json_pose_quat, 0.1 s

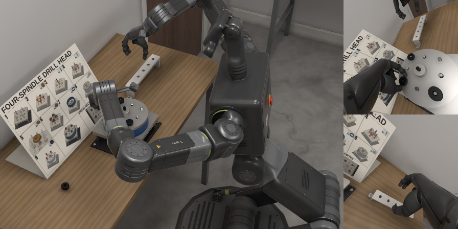R 472 -199 182, 0 1 -100, 97 -25 0, 59, tips 15 10 124, 24 84 125, 6 84 125, -10 40 66, -22 39 60. L 495 100 129, 0 0 -100, -53 85 0, 4, tips -1 -33 124, 31 -61 126, 7 -44 75, -10 -41 67, -21 -40 60. Camera -45 1357 1391, 17 -71 -68, -97 -23 0
{"right": {"position": [0.472, -0.199, 0.182], "rotation": [0.005, -0.791, -0.611, -0.005], "gripper": 0.059, "thumb": [0.015, 0.010, 0.124], "index": [0.024, 0.084, 0.125], "middle": [0.006, 0.084, 0.125], "ring": [-0.010, 0.040, 0.066], "little": [-0.022, 0.039, 0.060]}, "left": {"position": [0.495, 0.100, 0.129], "rotation": [0.002, 0.277, -0.961, 0.000], "gripper": 0.004, "thumb": [-0.001, -0.033, 0.124], "index": [0.031, -0.061, 0.126], "middle": [0.007, -0.044, 0.075], "ring": [-0.010, -0.041, 0.067], "little": [-0.021, -0.040, 0.060]}}

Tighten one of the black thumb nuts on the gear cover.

{"right": {"position": [0.471, -0.199, 0.182], "thumb": [0.015, 0.009, 0.124], "index": [0.024, 0.083, 0.125], "middle": [0.006, 0.083, 0.125]}, "left": {"rotation": [0.002, 0.277, -0.961, 0.001], "gripper": 0.012, "thumb": [0.003, -0.026, 0.124], "index": [0.026, -0.067, 0.126], "middle": [0.007, -0.044, 0.074], "ring": [-0.010, -0.041, 0.066], "little": [-0.021, -0.040, 0.059]}}
